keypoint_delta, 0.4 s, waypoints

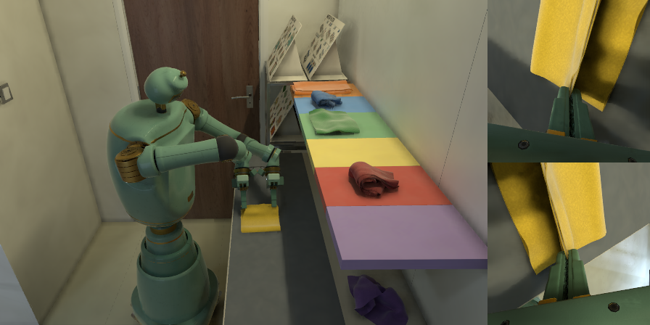R -27 873 1201, 4 77 -64, 2 -64 -77, 2. L 96 873 1204, 1 77 -64, -4 64 77, 2. Base. Camera 1767, -2 49 87, 100 3 0

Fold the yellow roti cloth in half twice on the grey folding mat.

R499506504501501501501494494 L500505503499502502499496495 B500500500
